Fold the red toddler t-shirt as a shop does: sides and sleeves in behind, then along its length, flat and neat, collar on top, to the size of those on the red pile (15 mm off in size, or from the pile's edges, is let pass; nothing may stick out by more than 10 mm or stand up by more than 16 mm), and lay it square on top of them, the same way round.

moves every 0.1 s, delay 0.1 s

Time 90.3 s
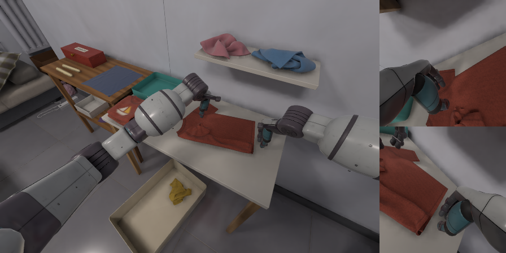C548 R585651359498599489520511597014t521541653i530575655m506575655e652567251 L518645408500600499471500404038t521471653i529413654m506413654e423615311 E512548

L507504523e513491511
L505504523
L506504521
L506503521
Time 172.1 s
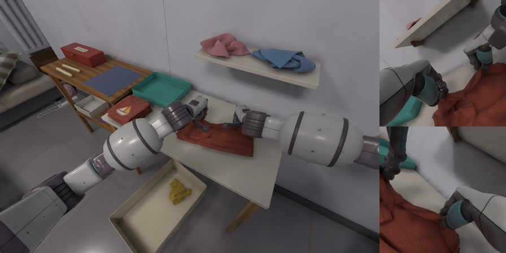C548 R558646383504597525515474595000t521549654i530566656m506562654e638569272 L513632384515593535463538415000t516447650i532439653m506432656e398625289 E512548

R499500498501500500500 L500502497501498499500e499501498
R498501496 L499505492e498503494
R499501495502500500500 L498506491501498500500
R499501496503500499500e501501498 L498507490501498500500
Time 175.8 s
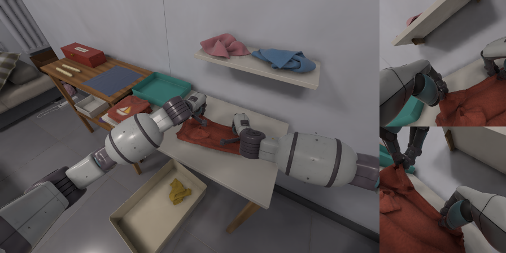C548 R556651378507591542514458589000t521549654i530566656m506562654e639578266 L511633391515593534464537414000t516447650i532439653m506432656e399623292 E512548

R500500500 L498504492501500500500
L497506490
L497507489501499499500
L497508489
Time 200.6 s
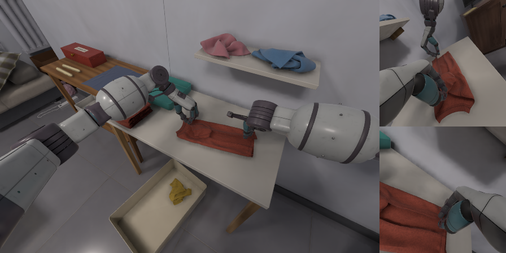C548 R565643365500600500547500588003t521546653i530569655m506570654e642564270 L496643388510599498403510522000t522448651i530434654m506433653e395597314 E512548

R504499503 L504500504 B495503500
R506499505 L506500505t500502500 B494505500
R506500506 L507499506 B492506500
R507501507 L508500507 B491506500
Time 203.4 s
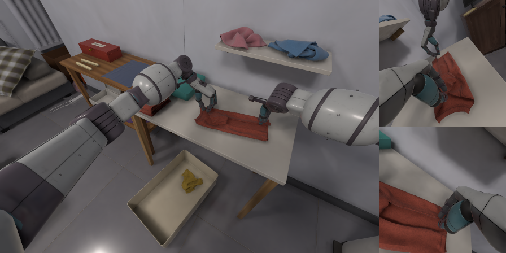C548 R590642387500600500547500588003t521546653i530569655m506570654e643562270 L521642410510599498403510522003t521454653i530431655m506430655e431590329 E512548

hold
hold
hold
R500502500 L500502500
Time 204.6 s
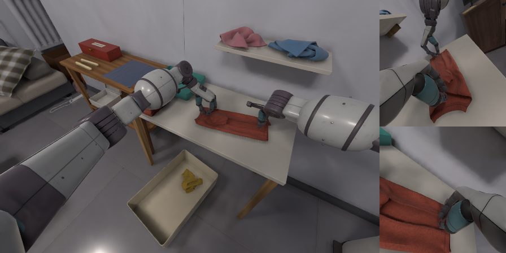C548 R589649387501600502547498588003t521546653i530569655m506570654e642565270 L522649409510599498403510522003t521454653i530431655m506430655e432592328 E512548

R500508500 L501510499
R500507500501500499500 L501508499
R499506500 L501506499
hold
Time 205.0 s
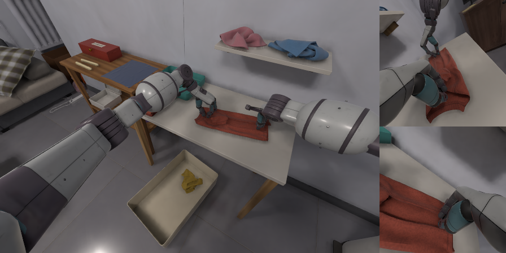C548 R589652387502600503547497588003t521546653i530569655m506570654e641567270 L522653409510599498403510522003t521454653i530431655m506430654e433594327 E512548

hold
R500500500
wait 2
R500501500 L500501500
R500502500 L500502500
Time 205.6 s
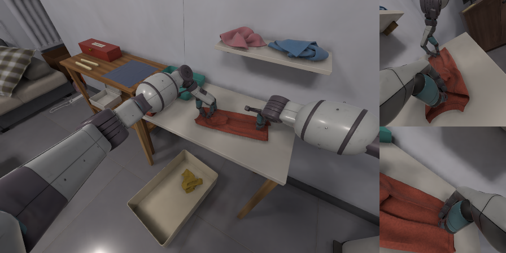C548 R589652387502600503547497588003t521546653i530569655m506570654e641568270 L522653409510599498403510522003t521454653i530430655m506430654e433594327 E512548

hold
L500501500
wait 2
R500501500 L500501500
R500502500e500497501 L500502500
hold
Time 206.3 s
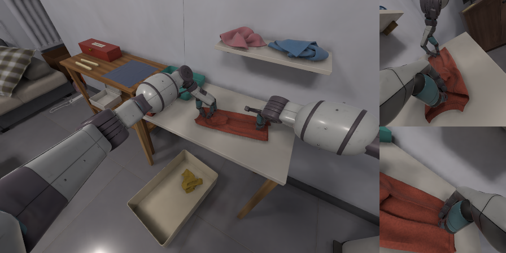C548 R589653387502600503547497588003t521546653i530569655m506570654e641568270 L522654409510599498403510522003t521454653i530430655m506430654e433594327 E512548

hold
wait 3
R500501500 L499502500
R500502500 L499503500i501500500
L500503500
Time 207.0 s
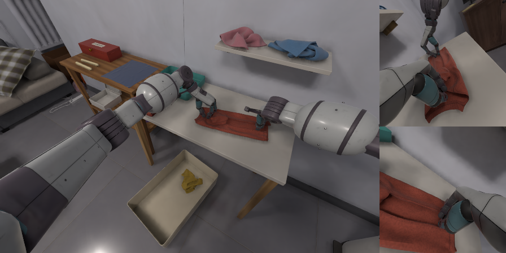C548 R589654387502600503547497588003t521546653i530569655m506570654e641567270 L522654409510599498403510522003t521454653i530430655m506430654e433595327 E512548

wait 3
Li499500500
R500501501t501500500
Lt500501501
hold
hold
Rt500499501
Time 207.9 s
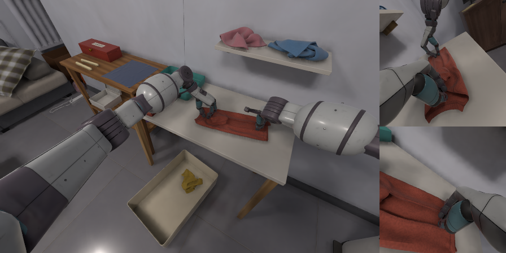C548 R589654387502600503547497588002t521547653i530569655m506570654e640568270 L522654409510599498403510522002t521453653i530430655m506430654e433595327 E512548

hold
R500502501
R500503501 Lt500502500
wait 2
R500503503500497500500 L498503498500498500500
R500503506500495500500 L496503495500495500500
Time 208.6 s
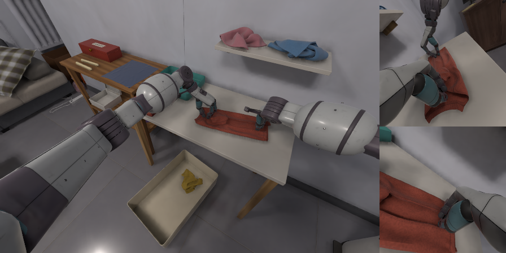C548 R589654387502600503547497588003t521546654i530569655m506570654e640568271 L522654409510599498403510522003t521454653i530431655m506430654e433595327 E512548

R500503510500492500500t501500500 L493503491500492500500i501499500
R499503513500491500500 L492503488500490500500
R498503514501489500500t501500499 L492503487500489499500
R497503515501488500500t502501499 L493503486499489499500e469509487
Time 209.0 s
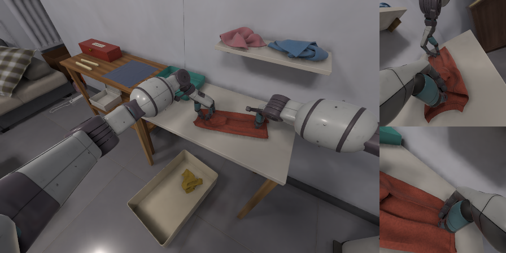C548 R589654392502600503536497593003t521546654i530569655m506570654e640567271 L519654405510600500401510510003t521454653i530430654m506430654e424598324 E512548

R498503515500488501500 L493504485499489500500m500499501
R497503515500489501500e496495507 L494503485500489500500
R497502515501489500500 L495503484500488499500i500500501
R495502515501488500500i500501500 L495503484500488499500t501502500
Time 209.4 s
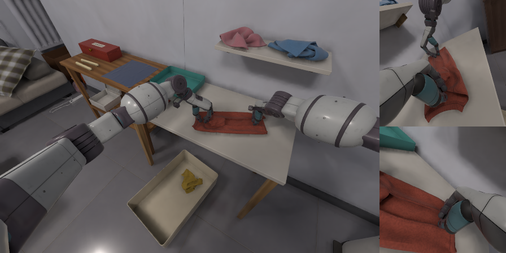C548 R587654397501600503520497598002t522546653i530569655m506570654e638566274 L517654399510599501401510494004t521454653i530430655m506430655e412601319 E512548

R494502514500488501500 L495503484499488500500i499501500
R494503514500488501500 L496504484499489500500t501502501
R495503513501489500500 L497504485500490500500t501501501
R495502511501491500500 L498504487500491500500t501500501m500500499
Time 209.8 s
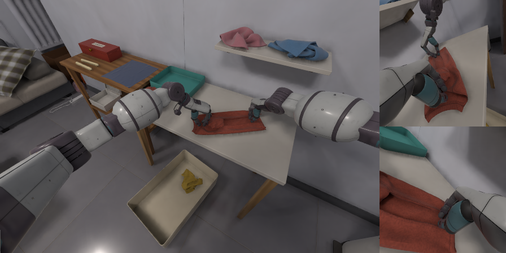C548 R585654403500600503503497600003t522546653i530569654m506570654e636564277 L515654393510599503403510478004t521454653i529430655m506430655e403604313 E512548

R497502507t500500501 L499504492500494500500
R499503503500498501500
R500503501
L500504500499500500500t502502500m500501500
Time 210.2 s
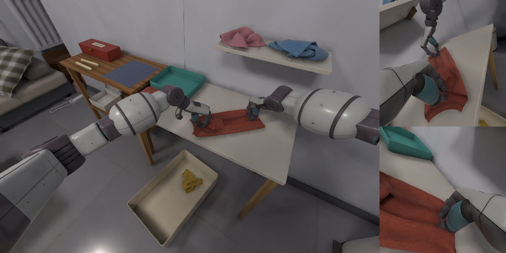C548 R584654405500600503496497600003t522546654i530570655m506570654e635564279 L515654390510599504405511471002t521453653i529430655m506430654e399605310 E512548

R500503501 L500504499
R499503503500498500500 L500504496499498500500t502503500
R497503506500495500500 L500503493500495500500i501500500
R495503509500492500500e494496507 L499503490500492500500m500500501
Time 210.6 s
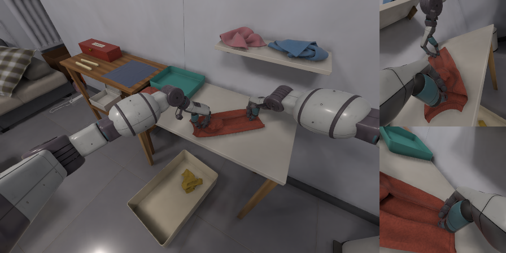C548 R583654406500600503494497600003t521546654i530570655m506570654e634564279 L514654389510599503405510469003t522454653i529431655m506431654e398605310 E512548

R493503510501490500500e493495509 L499503487500490500500t501502501
R492503511501489500500e491498510 L500503485500489500500
R491503512500489500500t500500499 L501503484500489500500t501501501
R490503512500489500500 L502503483500489500500
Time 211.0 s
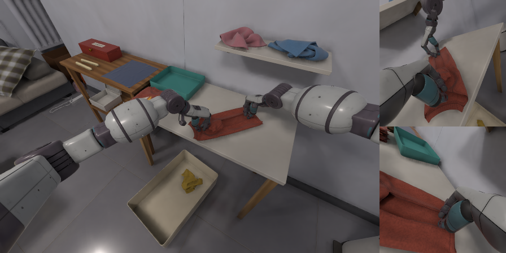C548 R580654410500600503480497598003t521546654i530570655m506570654e631562283 L514654384509599505411511456004t522455653i530430655m506431655e395607306 E512548

R489503511500488501500 L502503483500488500500
R489503510500488501500t501500500 L503503483499488500500i499500499
R489503510500488500500 L504503484499488500500
R488503510501488500500 L505503484500489500500t500501500m500499499
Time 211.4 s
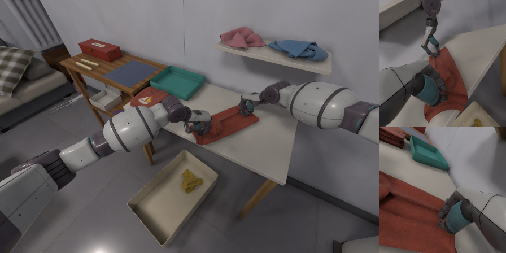C548 R576654414499600503464497593003t521546653i530570655m506570654e627564287 L515654377509599506420511441003t522454653i530430654m506431655e392611301 E512548

R488503510500489501500 L505503484500489500500
R488503508500489501500 L506503484500488500500e504513490
R487503508500488500500 L507502485500488500500
R487503507500488500500 L507502485500488500500t501501500i500499500m500499500
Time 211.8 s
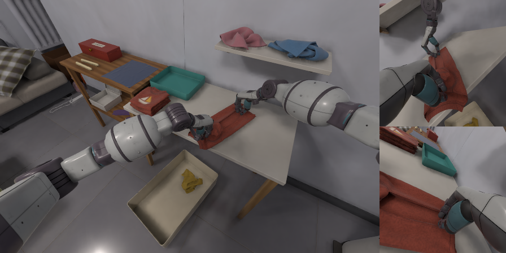C548 R571654417498600503449497586003t521546653i530570655m506570654e621568291 L517654371508599508431511429003t521453653i529430654m506430654e393616296 E512548

R486503507500488500500 L508502486500488500500t501497499i500501500m500501500
R486503506500488500500 L508502486500488501500t501493498i500503499
R486503506500488500500t501501501 L509502486500488501500t501489497i500506498m500503499
R487503505500489501500e482505510 L509501487500489500500
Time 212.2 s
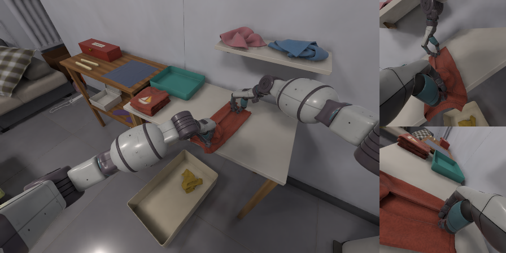C548 R565654420498600502435497576003t521546653i530570655m506570654e614572295 L520654365506599509444511418000t522449652i529431654m506430654e398623292 E512548

R487504504500490501500 L509501488500490500500t500495498
R489504503500492500500 L508501491500491501500t500498499i500503499
R491504502500493500500 L507501493500493501500t501500500i500502500
hold
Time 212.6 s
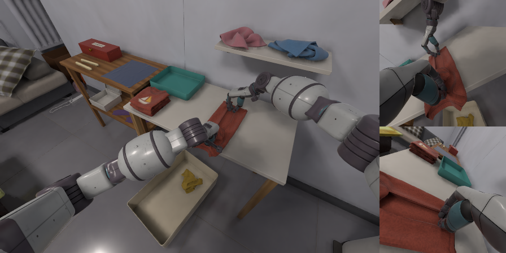C548 R561654421498600502425497567003t521546654i530570655m506570654e607573298 L523654361505599509456511411000t521446651i529432653m506432653e404628289 E512548

R498504501 Lt501500500
Rt501500499 L501501500500500500500i500501499
Lt500501501i500501500m500499501
R500504500 Lt500501501i501500500
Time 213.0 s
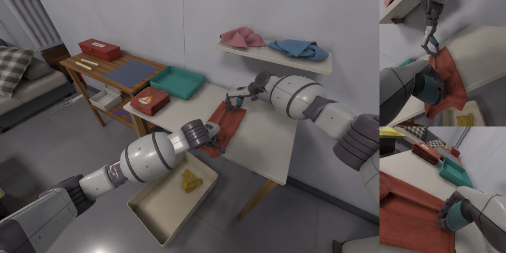C548 R560654421498600502424497565003t521547653i530570655m506570654e605573299 L524654360505599510457511410000t521447651i530432654m506432653e406629289 E512548

hold
Lt501501500
Li499500500
Lt500502500i499499500
Rt501497500i500503500m500503500
R500501500 L500498501t500503501i500498501m500498501
R500497500t501496501i500503500m500504501 L500494501t500506501i500496501m500496501
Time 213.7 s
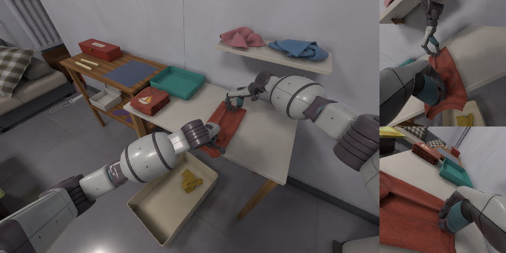C548 R560654421497600502424497565004t522546652i530571654m506571654e605573299 L524654360505599510457511410000t521450652i529431654m506431654e406629289 E512548

R500492501 L500489501t500508501i500495501m500495501
R500490500m500500501 L500487500m500496500
R500493500t499500500m500499500 L500491500
Ri500499500
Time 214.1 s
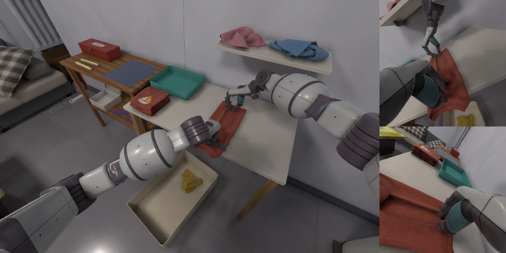C548 R560651421497600502424497565010t522542654i530573654m506573655e606572299 L524650360505599509457511410011t521458653i530426655m506426655e406629290 E512548

L500500500
R500500500t500501500
Rt500501500
Rt500498500i500502500m500502500 L500499500t500502500i500499500m500499500
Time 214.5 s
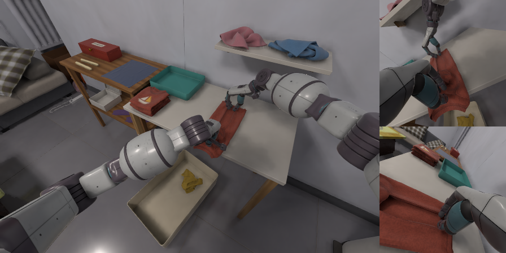C548 R560651421497600502424497565009t522543653i530572654m506573655e607572299 L524650360505599509457510410012t521458653i530426655m506426655e406628290 E512548

R500498499500503500500t500494500i500506500m500506500 L500495502500501500500t500505500i500495500m500495500
R500497498500506501500t500491500i500509500m500509500 L499490503499503500500t500508500i500492500m500492500
R501495497499508502500t500492500i500509500m500508500 L499485505498504499500t500507500i500493500m500493500
R502495497499510502500m500505500 L499484506498504499500e495489511
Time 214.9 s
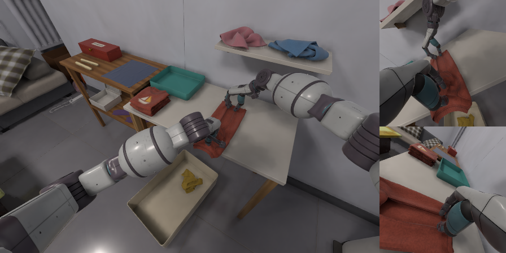C548 R560650421497600502428496569022t522537653i530579654m506580655e609571298 L524647361505600509455510411024t521464653i530420655m506420655e406627291 E512548

R502495497499512501500t500497500 L499483508498504499500m500498500
R503495497499512501500e515488493 L498483510498505499500
R502496496499513502500e514488494 L499486511497506499500
R504496497500514503500e515486493 L499488513497506499500
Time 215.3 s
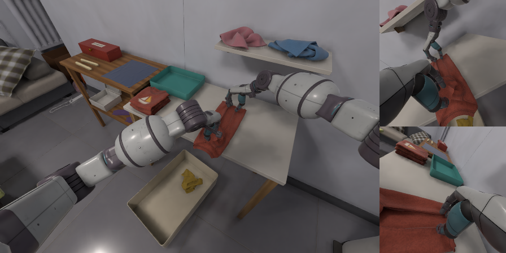C548 R561648419495600501441496580030t521533653i530583654m506583655e614568295 L523640364507600505449508414029t521467653i530417655m506417655e404623296 E512548

R504497497499515503500e512487494 L500492515497505498500
R506498498499516502500 L501494516497503498500
R507497500499516502500 L502495518497503499500
R508498500499516502500 L502495520498504499500
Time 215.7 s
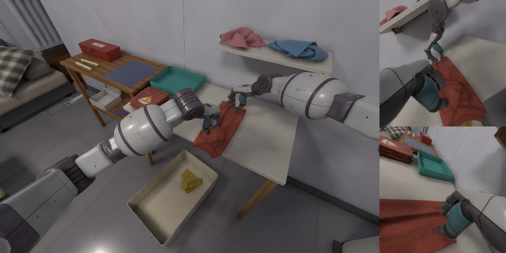C548 R563646418492600501460495592030t521533653i530583654m506583655e619563293 L524637370509600500444505417030t521467653i530417655m506417655e404619300 E512548

R509499500499517503500 L502496522498504499500
R509499501499517503500 L503496523497503498500
R509499501499516502500e503491500 L505496524497503498500
R509499501499516502500 L505498525498503499500
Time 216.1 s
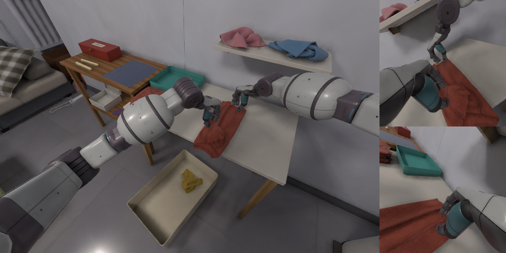C548 R566646419488599502484496599030t521533653i530583654m506583655e622559292 L525635379511599496439503420030t521467653i530417655m506417655e407616305 E512548

R509498502499515502500 L505498525498503499500
R509500501498515502500 L505498525498503499500
R509499502499514501500 L506498525498503499500
R509500503499513501500 L506499524499503499500
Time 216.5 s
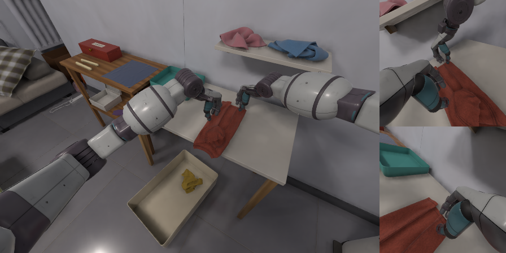C548 R570645419485599503506498600030t521533653i530583654m506583655e623557291 L527634390511599492436501423030t521467653i530417655m506417655e413612311 E512548

R508500503499511501500 L505499522499502499500
R507500502499510501500e499498502 L504499520499502499500
R506499502499509501500e499497502 L504499517499502499500
R505499502500507501500 L504500514
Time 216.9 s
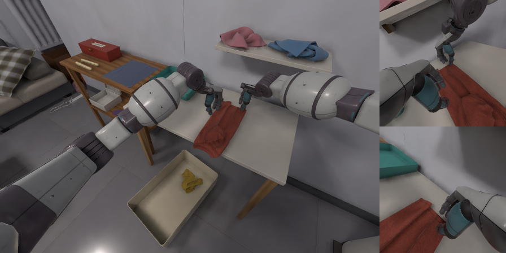C548 R573645420484599504522500598030t521533653i530583654m506583655e623557291 L529633398512599489433500426030t521467653i530417655m506417655e419608315 E512548

R503500501500504500500
L501500502500500500500
hold
hold
hold
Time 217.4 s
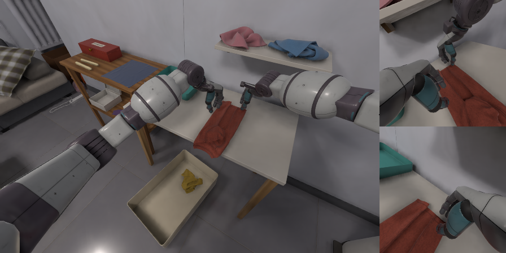C548 R574645421483599505527500596030t521533653i530583654m506583655e623557292 L530633401513599488432500426030t521467653i530417655m506417655e421607317 E512548

Rt500501500i500499500m500499500 L501501501t500499500i500501500m500501500
R500500501 L504501507
R501500502500501501500 L509502514
R501501502 L513503520499500500500
R502502502499502501500 L516504524499499500500e523489512
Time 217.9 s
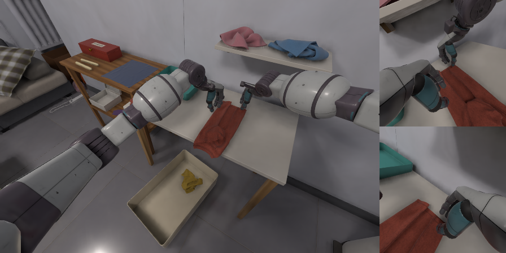C548 R574645421483598505527500596028t521533653i530582654m506582655e623557292 L532634404513599488432500426028t521466653i530418655m506417655e424606318 E512548

R501502502499502501500 L518505528e527487512
R501502503500502501500 L519507530500499499500e531486512
R501502503500502501500 L521509531499499499500
R502502503499502501500 L521510531
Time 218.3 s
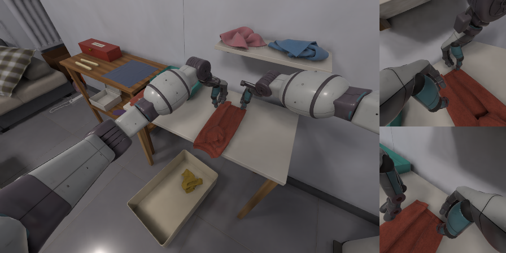C548 R575646422482598504530501595028t521534653i530582654m506582655e622558293 L539636415513598486433499426028t521466653i530418655m506417655e436601323 E512548

R502501503499502501500 L521511531500499500500
R502501503500502501500 L520512530500498500500
R502501502500502501500 L519512527500498500500
R502501502500502501500 L516512525
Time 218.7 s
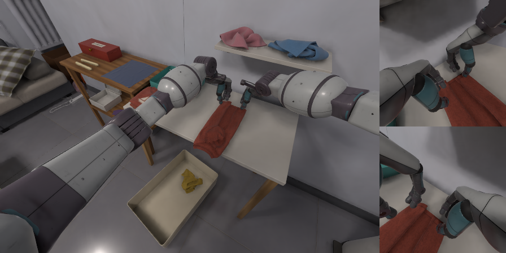C548 R575647423480598504532503595028t521534653i530582654m506582655e620559293 L548641428514598484434497425028t521466653i530418655m506417655e454593328 E512548

R501500502500502501500 L513510521501499500500
R501500502 L511508516
L506505509
R500500500 L502502504
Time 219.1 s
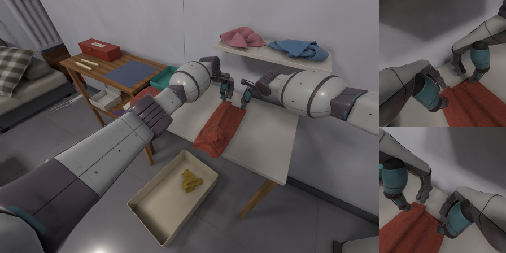C548 R576647424479598504535503594028t521534653i530582654m506582655e620559294 L554645436514597483435497424028t521466653i530418655m506417655e470583330 E512548

hold
hold
R500503501500500501500 L500503500500500500500
R501506501 L501507501
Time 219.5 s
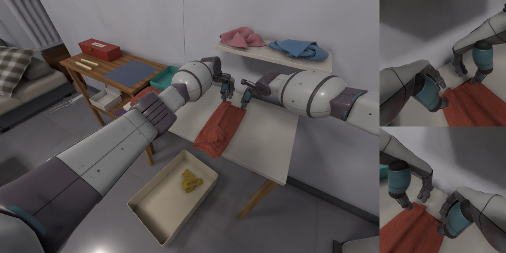C548 R576647424479598504535503594028t521534653i530582654m506582655e620559294 L554646437514598484435497424028t521466653i530418655m506417655e472582330 E512548

R501509501 L503511501499500499500
R501510502 L504511501
R501509501500500501500 L503511501
R501507501 L501509501
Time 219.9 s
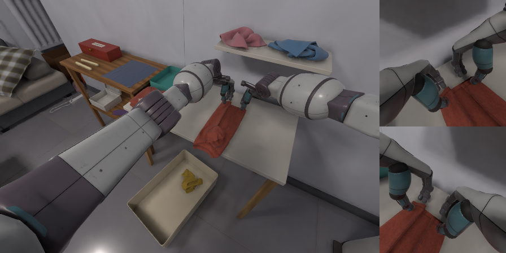C548 R576650425478597504535504594028t521534653i530582654m506582655e619561294 L555650437515597483435497424028t521466653i530418655m506417655e476580330 E512548

R501504501 L501505500
hold
hold
hold
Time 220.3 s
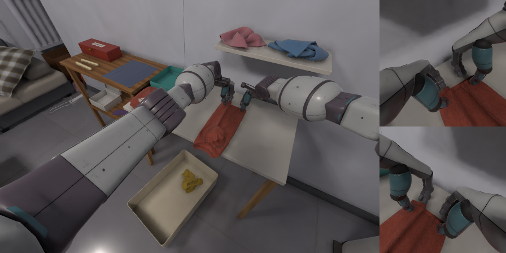C548 R576652425477597504535504594028t521534653i530582654m506582655e618563294 L556652438515597483435497424028t521466653i530418655m506417655e479578330 E512548

R500501500 L500502500
R500502500
L500502500
hold
L500500500
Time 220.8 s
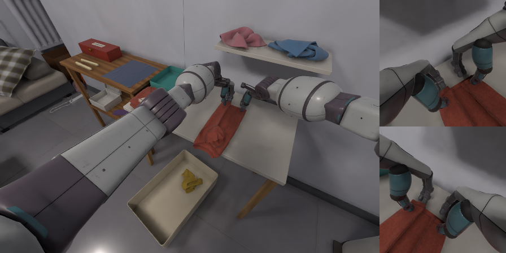C548 R576652425477597504535504594028t521534653i530582654m506582655e618563294 L555653438515597483435497424028t521466653i530418655m506417655e479578330 E512548

hold
Le499496502
R500501500 L500501500
R500502500 L499501501
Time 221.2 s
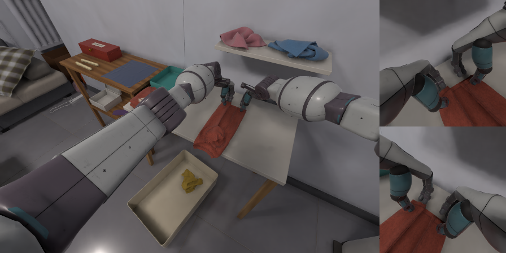C548 R576652425477597504535504594028t521534653i530582654m506582655e618563294 L556653438515597483435497424028t521466653i530418655m506417655e479578330 E512548

hold
L500501500
hold
hold
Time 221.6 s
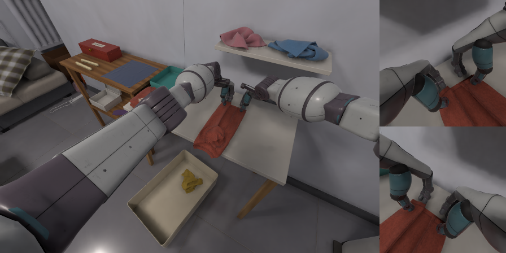C548 R576653425477597504535504594028t521534653i530582654m506582655e618563294 L555653438515597483435497424028t521466653i530418655m506417655e479577330 E512548

hold
R501501500 L500501500
R501502500 L500502500
Le501497502
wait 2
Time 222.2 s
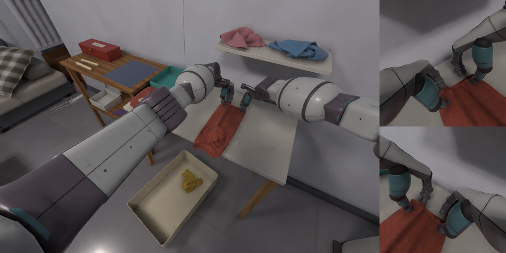C548 R577653425477597504535504594028t521534653i530582654m506582655e618564294 L555654438515597483435497424028t521466653i530418655m506417655e479576330 E512548

Lt500501500
hold
L501501500
L500502500t501500500
Rm500501500 L500502500
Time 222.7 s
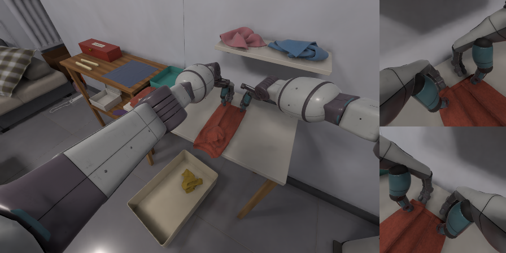C548 R577653425477597504535504594028t521534653i530582654m506582655e618564294 L556654438515597483435497424029t521467653i530418655m506417655e480576330 E512548

hold
hold
L500502500499500500500
hold
Lt500499500e499500501
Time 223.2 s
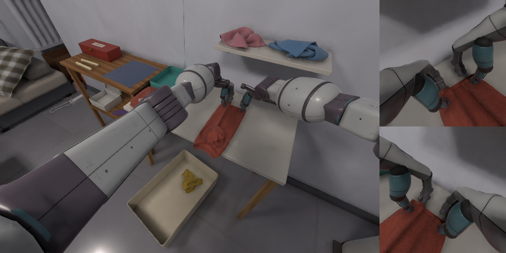C548 R577653425477597504535504594028t521534653i530582654m506582654e618564294 L556654438515597483435497424028t522467653i530418655m506418654e481575330 E512548

hold
L500502500
Rm500499500
Lt499500500
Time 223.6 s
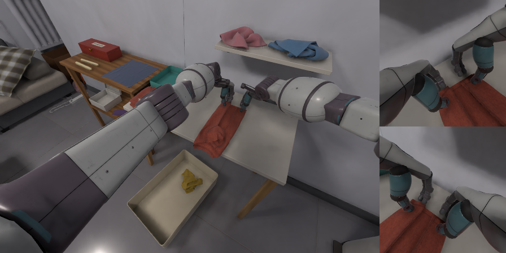C548 R577653425477597504535504594029t521534653i530582654m506583655e618563294 L556654438515597483435497424028t522466653i530418655m506418654e481574330 E512548

R500501500t500502500i500499500m500498500 Lt499498500i500503500m500501501
R498501498t500505500i500496500m500495500e501497499 L498502498t500495500i500506500m500504501
R498502496t500505500i500496500e503497498 L497502496i500507499
R498502495t500505500i500496500m500495500e504498497 L495503495t500495500i500507500m500505500
